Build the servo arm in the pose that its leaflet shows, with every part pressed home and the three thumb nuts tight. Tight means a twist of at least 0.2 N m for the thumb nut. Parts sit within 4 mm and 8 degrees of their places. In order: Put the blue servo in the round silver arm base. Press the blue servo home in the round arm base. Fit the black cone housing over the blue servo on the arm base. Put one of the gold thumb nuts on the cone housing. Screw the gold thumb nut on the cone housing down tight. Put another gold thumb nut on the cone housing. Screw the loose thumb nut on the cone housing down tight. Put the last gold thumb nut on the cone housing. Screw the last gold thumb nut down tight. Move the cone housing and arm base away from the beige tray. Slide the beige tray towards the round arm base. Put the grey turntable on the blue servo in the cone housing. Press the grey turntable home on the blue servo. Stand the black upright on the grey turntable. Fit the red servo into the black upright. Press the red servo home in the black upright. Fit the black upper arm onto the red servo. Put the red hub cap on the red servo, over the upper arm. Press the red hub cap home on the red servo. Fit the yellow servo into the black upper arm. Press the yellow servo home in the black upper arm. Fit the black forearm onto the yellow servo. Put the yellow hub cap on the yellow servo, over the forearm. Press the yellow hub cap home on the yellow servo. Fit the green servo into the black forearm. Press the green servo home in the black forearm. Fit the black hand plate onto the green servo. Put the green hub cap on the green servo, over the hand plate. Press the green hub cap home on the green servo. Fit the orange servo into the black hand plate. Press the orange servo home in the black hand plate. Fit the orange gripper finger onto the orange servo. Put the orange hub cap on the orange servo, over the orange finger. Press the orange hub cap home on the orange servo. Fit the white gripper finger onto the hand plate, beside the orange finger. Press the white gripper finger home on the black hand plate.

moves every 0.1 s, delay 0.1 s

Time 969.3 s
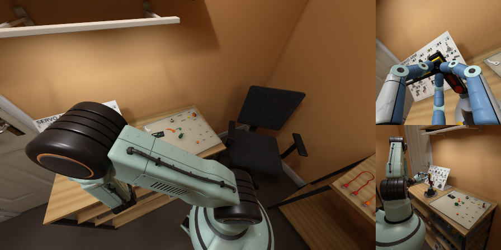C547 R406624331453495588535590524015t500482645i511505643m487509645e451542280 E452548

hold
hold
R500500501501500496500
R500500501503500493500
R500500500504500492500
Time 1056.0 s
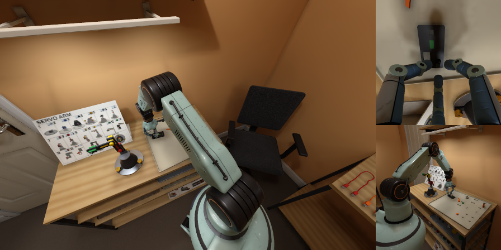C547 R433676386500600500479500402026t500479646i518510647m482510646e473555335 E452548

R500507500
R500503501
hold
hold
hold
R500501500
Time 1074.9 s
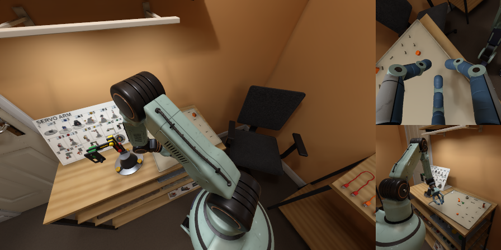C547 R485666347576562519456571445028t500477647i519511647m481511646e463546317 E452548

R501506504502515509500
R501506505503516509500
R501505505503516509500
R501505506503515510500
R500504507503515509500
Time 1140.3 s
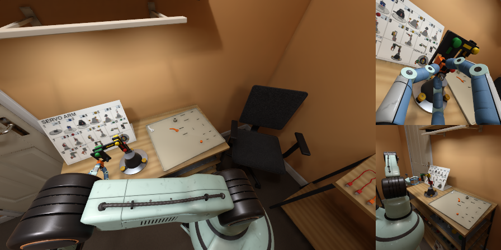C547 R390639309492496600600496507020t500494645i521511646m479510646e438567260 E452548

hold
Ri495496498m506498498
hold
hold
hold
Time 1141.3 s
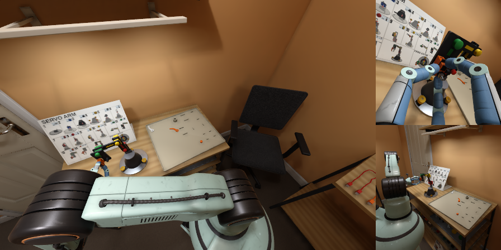C547 R390639311491496599600496509020t500494645i521510646m479511646e438566261 E452548

R498500504
R498500504
R498500504
R498500505
R499500505
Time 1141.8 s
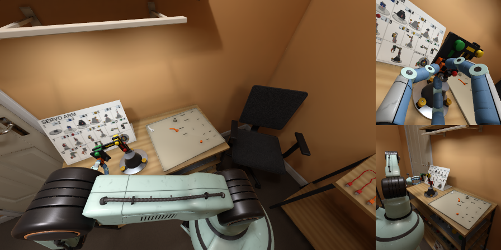C547 R389639313491496600600496509020t500494645i521510646m479511646e438566262 E452548

R499500503
R499500502
R499500502
hold
hold
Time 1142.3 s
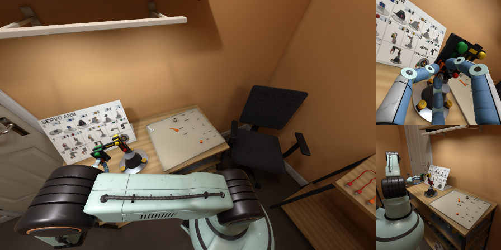C547 R389639315491496599600496509020t500494645i521510646m479511646e437567263 E452548

hold
Rt500501500i497499499m503499499
Rt500501500i500499500m501500500
Rt500498500i502501500m498501500
Rt500496500i504502500m496502500
Rt500495500i504503500m496502500
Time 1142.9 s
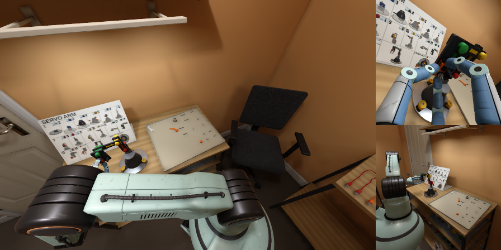C547 R388639315491496599600496509022t500493645i522511646m478511646e437567263 E452548

Rt500491500i501501500m498502500
Rt500489500i497499500m500501500
Rt500491501i495498500m503499500
Rt500494501i496499500m505498500
R500500498
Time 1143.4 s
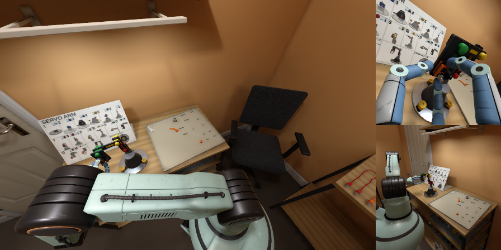C547 R388639315491496599600496509033t500480646i522512646m476513646e437567263 E452548

R501501494
R501501489i499500500
R501500485
R501500483
R502501485
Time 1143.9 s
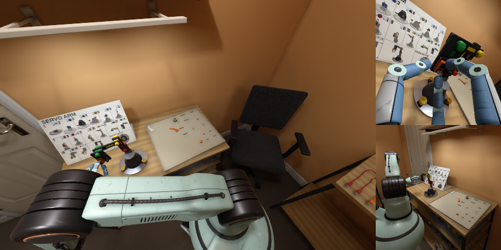C547 R389639310491496599599496509030t500477646i520511646m480511646e438567261 E452548

R502501488
R500500492
hold
hold
R501500500
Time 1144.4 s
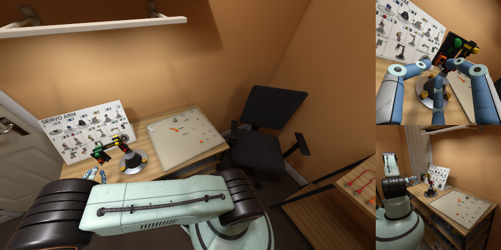C547 R389639305491496599599496509030t500477646i520511646m480511646e438567257 E452548

hold
Rt500487500i510507500m489506500
Rt500475500i521513500m479512500
Rt500476500i521512500m479512500
Ri514508500
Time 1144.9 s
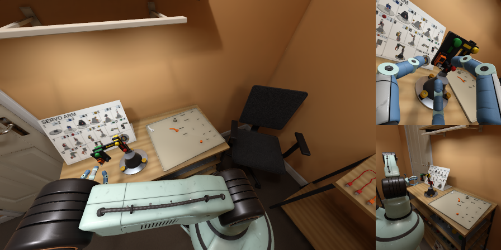C547 R390639305491496599600496509063t500459647i534520647m466519647e438567257 E452548

Rm494504500
hold
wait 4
B501502500
B504508500
B507516500
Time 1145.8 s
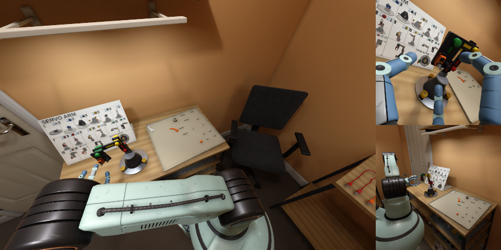C547 R389639305491496599600496509083t500450647i543525647m457525647e438567257 E452548

B510524500
R498501499 B512528500
B513528500
B511524501
B508516501
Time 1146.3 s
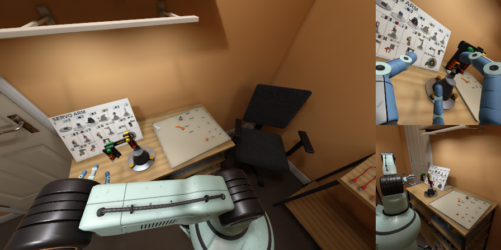C547 R390639305491496599599496509083t500450647i543525647m457525647e438567257 E452548

B504508500
hold
hold
hold
hold
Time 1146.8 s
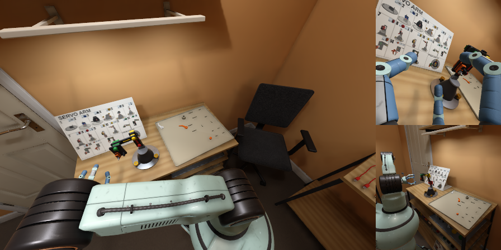C547 R389639305491496599600496509083t500450647i543525647m457525647e438567257 E452548

hold
R501494499
R502487497
R503476494
R503466491
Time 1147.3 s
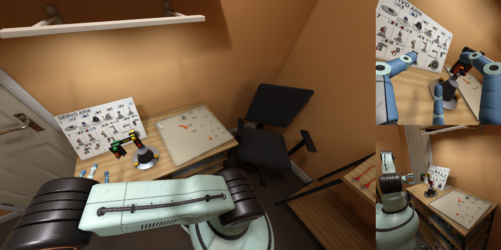C547 R390636304491496599599496509083t500450647i543525647m457525647e439565257 E452548

R504457489
R505452488
R506449487
R506450487
R505450488
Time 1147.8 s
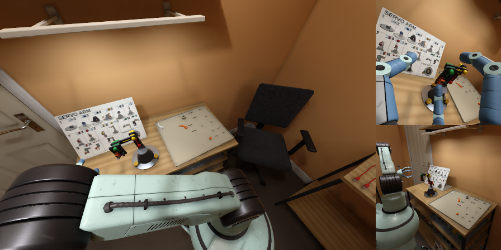C547 R392613298490497599599496510083t500450647i543525647m457525647e448547255 E452548

R505452488
R505457491500501502500
R505464495499503504500
R505477501498505507500
R505489507497507509500
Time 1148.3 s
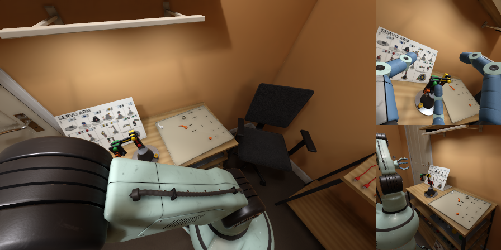C547 R395589293492497600600499508083t500450647i543525647m457525647e460533256 E452548

R505498512496508511500
R506504515495509513500
R506507515495510514500
R505507514495510514500
R505507514495510515500
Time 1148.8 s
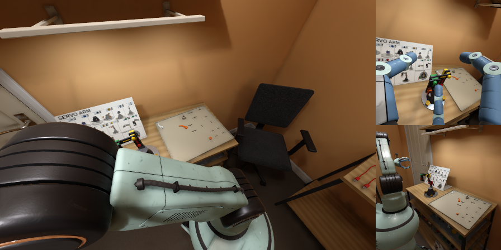C547 R399588299508505600597521491083t500450647i543525647m457525647e460532259 E452548

R506507513496510515500
R506506512497510513500
R506506512497510513500
R506506511497510513500
R505506510497511513500
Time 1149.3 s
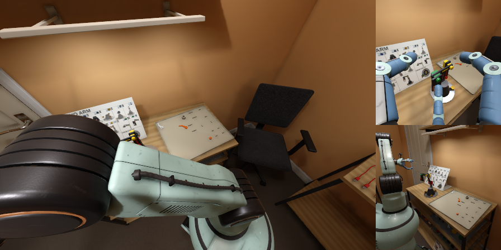C547 R403592306524516596585545471083t500450647i543525647m457525647e458534264 E452548

R505506510498511514500
R505507510498511513500
R505507510498511513500
R505506509499511513500
R505505509499512513500
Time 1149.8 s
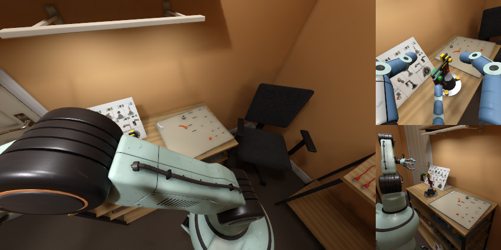C547 R406596311537528589563562454083t500450647i543525647m457525647e457535268 E452548

R504506508499512512500
R504506508499512512500
R504506507500512512500
R503505507500512512500
R503505507500513512500
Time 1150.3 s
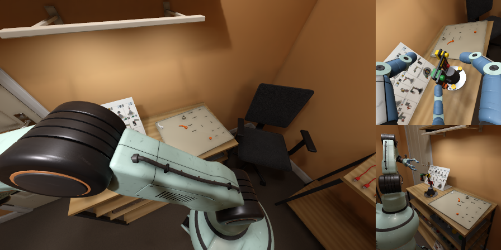C547 R409599315548539578535574442083t500450647i543525647m457525647e456536273 E452548

R503505507501513512500
R503506507501513512500
R502505506501513511500
R502505506501513511500
R502505505501513511500
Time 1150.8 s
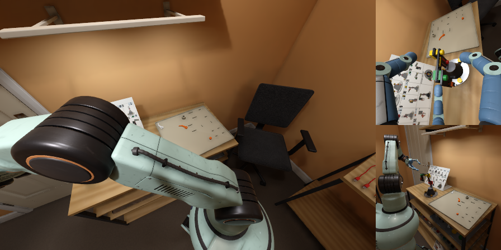C547 R410602319557549566503579439083t500450647i543525647m457525647e455537277 E452548

R502504505501514511500
R501504505501514510500
R501504506501514510500
R500504506502514510500
R500503505502514510500
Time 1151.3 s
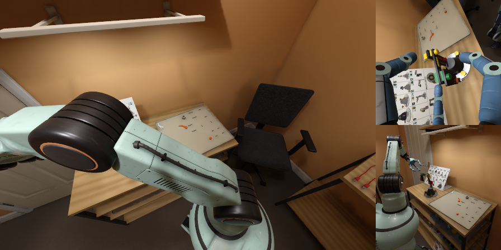C547 R411605321561560552471578445083t500450647i543525647m457525647e454538282 E452548

R500503504502514510500
R500503505502515509500
R499503505502515509500
R498502505502515509500
R498501505502515508500
